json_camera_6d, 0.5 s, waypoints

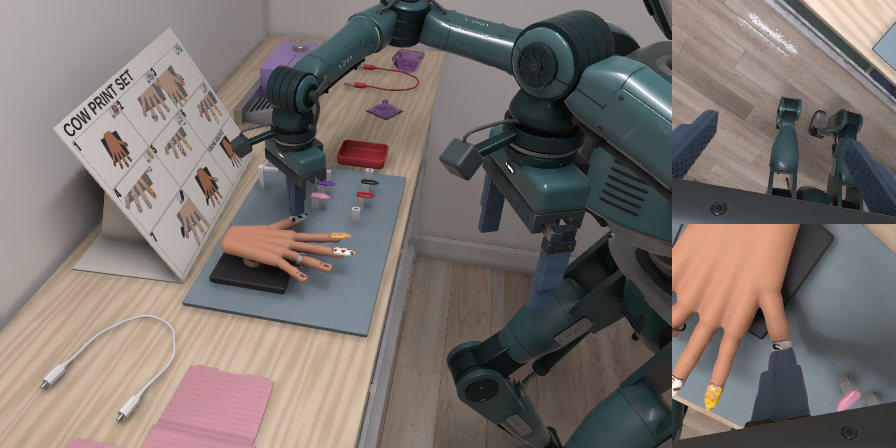R -66 -29 1013, -1 80 60, -58 -49 65, 0. L 178 32 610, -1 80 60, -19 -59 78, 110. Base. Camera 666, 1 -80 -60
{"right": {"position": [-0.066, -0.029, 1.013], "rotation": [-0.818, 0.338, -0.466, -0.575, -0.492, 0.653], "gripper": 0.000}, "left": {"position": [0.178, 0.032, 0.610], "rotation": [-0.982, 0.105, -0.160, -0.191, -0.590, 0.784], "gripper": 0.110}, "base": [0.000, 0.000, 0.000]}

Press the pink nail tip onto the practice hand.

{"right": {"position": [-0.063, -0.041, 1.014], "rotation": [-0.872, 0.286, -0.398, -0.490, -0.524, 0.697], "gripper": 0.027}, "left": {"position": [0.178, 0.032, 0.610], "rotation": [-0.982, 0.105, -0.160, -0.191, -0.590, 0.784], "gripper": 0.110}, "base": [0.000, 0.000, 0.000]}
